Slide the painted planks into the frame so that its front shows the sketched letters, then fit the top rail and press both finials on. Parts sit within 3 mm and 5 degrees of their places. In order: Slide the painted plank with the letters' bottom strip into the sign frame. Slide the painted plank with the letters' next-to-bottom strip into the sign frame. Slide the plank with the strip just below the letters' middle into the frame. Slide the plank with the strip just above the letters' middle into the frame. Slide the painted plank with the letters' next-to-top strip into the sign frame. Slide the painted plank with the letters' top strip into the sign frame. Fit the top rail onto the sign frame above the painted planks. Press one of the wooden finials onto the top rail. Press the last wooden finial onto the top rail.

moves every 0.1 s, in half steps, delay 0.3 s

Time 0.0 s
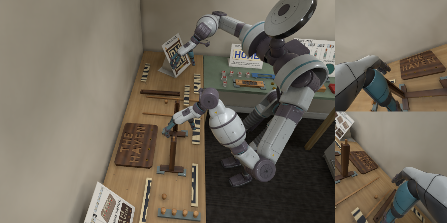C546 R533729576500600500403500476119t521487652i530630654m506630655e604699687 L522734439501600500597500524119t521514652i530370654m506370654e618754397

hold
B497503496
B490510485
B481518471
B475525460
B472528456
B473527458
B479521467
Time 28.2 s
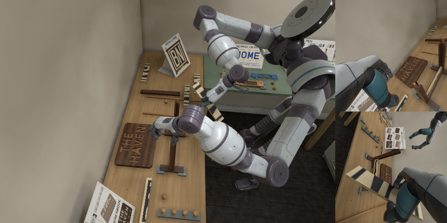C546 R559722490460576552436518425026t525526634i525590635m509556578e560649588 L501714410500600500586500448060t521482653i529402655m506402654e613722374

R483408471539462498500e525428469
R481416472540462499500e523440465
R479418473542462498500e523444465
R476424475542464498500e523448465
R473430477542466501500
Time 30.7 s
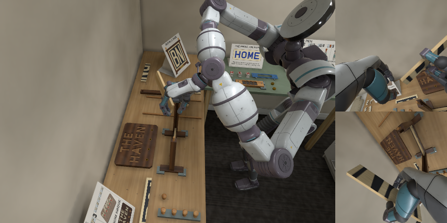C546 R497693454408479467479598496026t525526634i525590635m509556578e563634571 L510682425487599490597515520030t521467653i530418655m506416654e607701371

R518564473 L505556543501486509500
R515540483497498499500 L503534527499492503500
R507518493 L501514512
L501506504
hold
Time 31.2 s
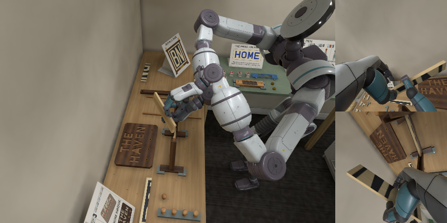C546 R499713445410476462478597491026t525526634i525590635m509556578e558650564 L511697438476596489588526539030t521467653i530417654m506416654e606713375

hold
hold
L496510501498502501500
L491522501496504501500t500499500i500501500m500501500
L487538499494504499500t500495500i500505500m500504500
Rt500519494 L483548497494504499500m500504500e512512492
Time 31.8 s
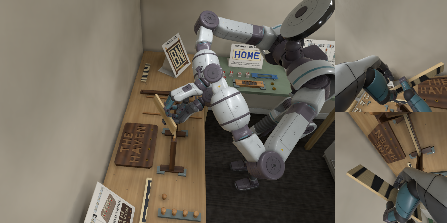C546 R500714445411476462478597490026t525526634i525590635m509556578e558651564 L510699438476596489588527539030t521467653i530417654m506416654e606713376

L488544496t500496500i500505500m500504500
L492530496t500496500i500505500m500504500
L498512497i500505500m500504500
R503500501 Lt500496500i500505500m500505500
Lt500496500i500505500m500505500
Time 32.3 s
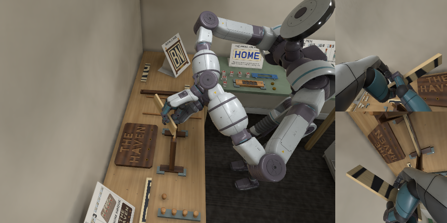C546 R500714445411476462479597490026t524526634i525590635m509556578e558651564 L507709438476596486590527535019t522462653i530424655m506422654e608717375

Lt500496500i500506500m500505500
Lt500501500i500500499m500505500
Li500499499m500505500
Lt500496499i500505499m500500499
Lt500488497i500509498m500501499
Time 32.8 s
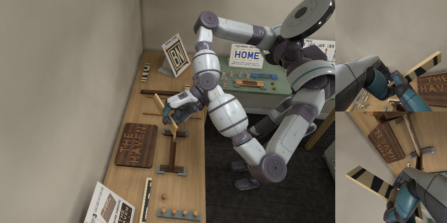C546 R500714445411476462479597490026t524526634i525590635m509556578e558651564 L507709437476596486589527535010t522459653i530428655m506430655e609717374

Lt501483495i499512497m500502498
Lt501482495i499513496m500505498
hold
Lt502484495
Li500513495
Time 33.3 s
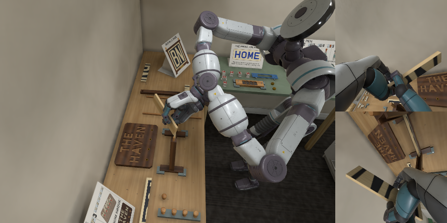C546 R500714445410476462479597490026t524526634i525590635m509556578e558651564 L507709438476596486589527535007t521457653i530430655m506430654e609717374

Rt502515495i503484494
Rt500506498i501494498
R500500500t500499500i500500501
Ri499500500
R501500502i500499500
R511502505i500499499
R524506510499500498500t500498502i500501500
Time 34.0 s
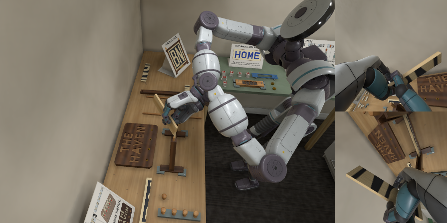C546 R500714445410476462479597490028t524525634i524592636m509556578e558652564 L507709437476596486589527535007t522457653i530430655m506430654e609717374

R544514519489508495500t498495505i499503504e497512509
R559522527476516492500t498495505i499504505e493528512 L500500500
R560528532465524487500t498498503i499502504m500499504
R551530536458528485500i500500501m500499507
R544534540453530484500t500501500m500500507
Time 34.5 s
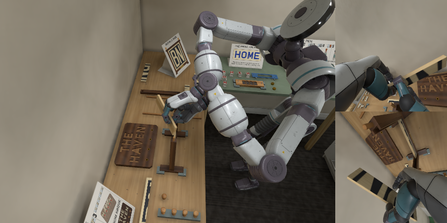C546 R509717449408477469481597483035t523520638i523595639m509556578e557654567 L507710438476596486590527535007t521457653i530431655m506429654e609717374

R537532545451530485500t501501499m500500508
R536532546451528485500m500500507
R534532547452528486500m500500506 L501498502500502500500
R534534550452528486500m500500503e502572539 L502500503501506497500
R531534554452528489500e506572544 L505504504503510493500
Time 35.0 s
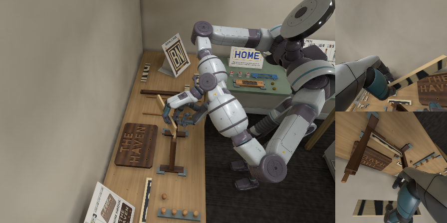C546 R520725462401486503487585448034t523521638i523596640m509554590e555674574 L507710437476596486590527535007t521457653i530431655m506429654e609717374

R530534555452526489500e511576548 L510510508504518488500
R526538557452528489500e513578552 L513514513504528485500t504483495
R525536563451528492500e519576553 L514512514505532482500
R526538564452530494500e524576556 L513514513507534481500
R526538567452530494500e529576558 L513516513507534481500
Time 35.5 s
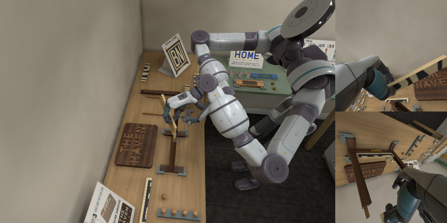C546 R529736479406509532477553418033t523521638i523596640m509554593e557694587 L510712440484598491596518520007t521457653i530431655m506429654e611716373

R525540570454530492500e533574560 L514518514507532481500
R523542574455532494500e538572564 L513530513506528484500
R521540578455534494500e544568565 L508538509505522487500
R518542580457534493500e549564569 L505540504
R517546585458536492500e553560571 L501534502502504496500
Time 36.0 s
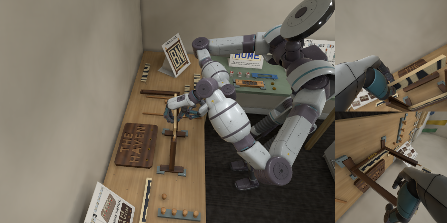C546 R536747497417531547457520412033t523521638i523596640m509554593e565714603 L514717444497600498600503494007t521457653i530431655m506429654e613716371

R513544588460536491500e556552573 L500518500
R512546589459536489500e563544576
R511548591461538488500e568538580
R508546594461538485500e572528582
R504548596460536484500e577518586
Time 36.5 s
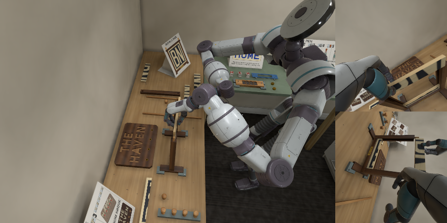C546 R541761522441561553428491431033t523521638i523596640m509554593e580729623 L514724444501600499599499489007t521457653i530431655m506429654e615719370

R501550598460536484500e581508588
R498550600462536482500e582494589
R497550603461534481500e589482592
R498552605458532480500e595470595
R499554607456532481500e599458590
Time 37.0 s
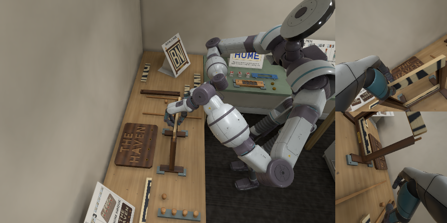C546 R543773545467584543409484461033t523521638i523596640m509554593e601732647 L514724444501600500599499489007t521457653i530431655m506429654e615719370

R501556608456532481500e601448586
R503558609456530484500e600438580
R506556602459526486500
R508548591463522489500 Lt505483495
R506536566473516492500
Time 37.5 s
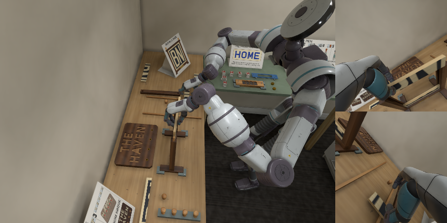C546 R544791575494599508400494498033t523521638i523596640m509554593e627721670 L515724444501600499599499489007t521457653i530431655m506429654e615719370

R506524542483512497500
R502512518493506500500
hold
hold
R500500500
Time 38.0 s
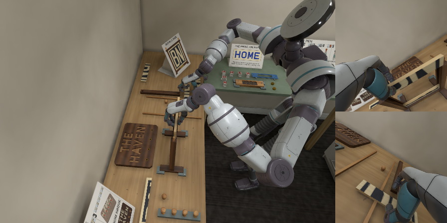C546 R546798586499600491401500510033t523521638i523596640m509554593e640711678 L515724444501600499599499489007t522458653i530431655m506430654e615719370

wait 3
R499512496499500498500 L497500499501500502500
R500524493501500497500 L494504499504498502500
R502540492 L494514499504498502500
R500548493502500499500t501502497i500498497 L497524499504500502500
R501540494t501505495i501495495 L500540500
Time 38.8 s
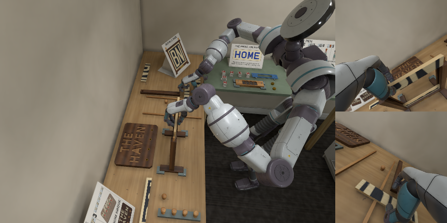C546 R546800586500600491401501510033t523521638i523596640m509554593e639713678 L514724444500600500599500489007t522458653i530431655m506430654e615720370

R501526497t501508496i502492496 L500552500
R500516500t500510498i501491498 L500574500i499513495m501503499
R501514497i501490499 L500592500
Rt500500501i500499499 L500604500e532534498
Rt501500501i501494497m500500498 L499606498e531532499
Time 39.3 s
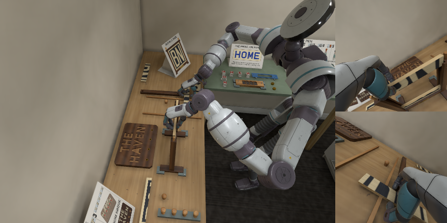C546 R546809584501600492401501510024t524527634i525589636m509554593e638718675 L513734444499600502599501489007t522458653i530431655m506430654e620725370

Rt502509498i503487494m500499496 L499606498e530534502
Rt502516495i503482492 L500606500e528536505
Ri503484494m500500496 L498594501
Rt502520491i503481494m500500496 L500586500
R500492500m500500496 L500564500
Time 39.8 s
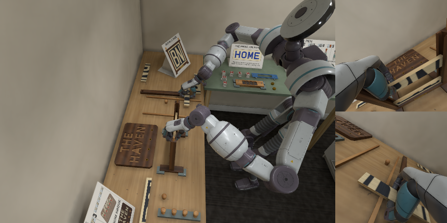C546 R546810584501600492401501510019t524529635i526583634m509554590e638719675 L513762444500600502599500489007t522458653i530431655m506430654e628734370

R498480501m500500496 L500544500
R498462501i503480492m500500496 L500526500
R500450500e499470510 L500518500
R500454500m500501497 L500510500
R500470500
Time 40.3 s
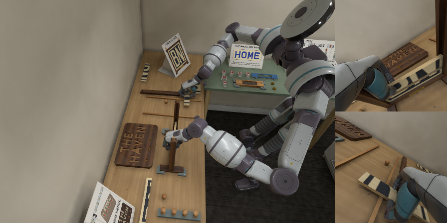C546 R546807584500600492401501510018t524531633i526584636m509554583e638717676 L514780444499600502599501489007t522458653i530431655m507430654e632740372

R500488500
Rt502518493m500501498
hold
Lt502483495
hold
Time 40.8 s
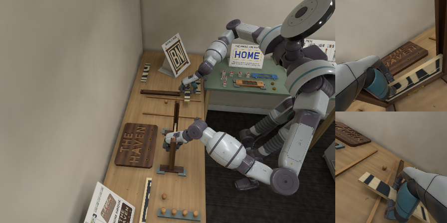C546 R546799584500600492401501510018t524531633i526584635m509555580e638713677 L514782444499600502599501489007t523458653i530431655m507430654e632741372

hold
R501488494501500504500 Lt501491498i500507498m500501500
R501476487502502511500 L500500500t501500500i500501500m500501500
R501462466503504519500 Lt500501500i500499500m500499500
R500454440505506528500 L500498500
R497448413506506537500 L500490500t500500499i500499500m500498500
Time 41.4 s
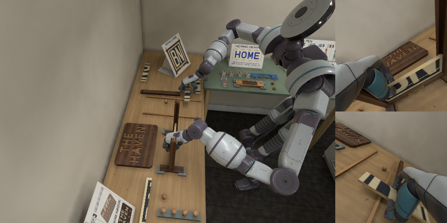C546 R546797583497600492401498510019t525531633i526584635m509556578e639713677 L514781444499600502599501489008t522459654i530430655m506429655e632741372

R494446398505508543500e454588446 L498474501t500501500i500499500
R493446389506510544500e446602430 L499450503t500504500i500495500m500495500
R492446387507510546500e442610414 L501430512500502500500t500508500i500489499m500492500
R492446387505508547500e446610402 L502408525500504500500t500508500i500489500m500490500
R492448387505506547500e448606395 L509402538499506498500t499504500i500493500
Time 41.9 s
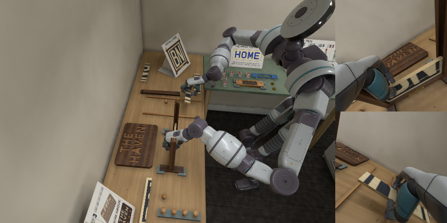C546 R544783561464593497408465516019t525530633i526584635m509556578e630731667 L514776445499600502599501489014t522461654i530428655m506426655e631739371

R493446389506506549500e448594388 L507390543499506498500
R493446389506506549500e449580385 L507390543501506497500m499499500
R492444392505506547500e449564385 L507390539
R494444391507504546500e450552387 L506388534
R497444391506502544500e449540389 L506388534499500498500
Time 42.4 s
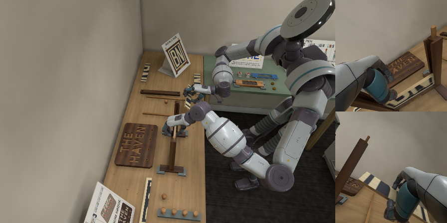C546 R540767533429570505432429519019t525530633i526584635m509556578e616756639 L515749454499600502599501485031t521468654i530417655m506417655e620732373

R498442393506502542500e452528393 L504388534497498499500
R498440393507500539500e473536393 L504388534497494499500
R501442393507500536500e484536395 L504390534499494498500
R503446394508498530500e473522400 L504406534499494498500
R499442392509498528500e458500403 L502420528
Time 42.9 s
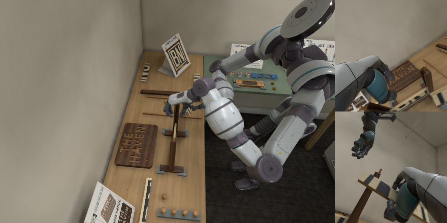C546 R538749504408537510465408516019t525531633i526584635m509556578e605767610 L516719463500600501599501486031t521468654i530417655m505417655e605720380

R495444392508498523500e457490404 L503448519
R492444392509498520500e458482405 L502468511
R484446395510496518500e456476409 L502486503
R471444399508496516500e455468415 L500496500500498500500
R449446417509498513500e456460428 L498500501
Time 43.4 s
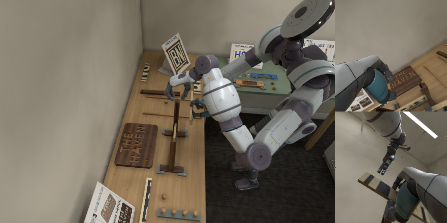C546 R537733476402513512488401509019t525530633i525584635m509556578e595768582 L517701469500600500599500489031t521468654i530417655m505417655e594711386

R431448438509498513500e457454447
R422456466508498512500e460456474
R423466489504498509500e467462494
R441478501502498506500e476472504
R462488504501498504500
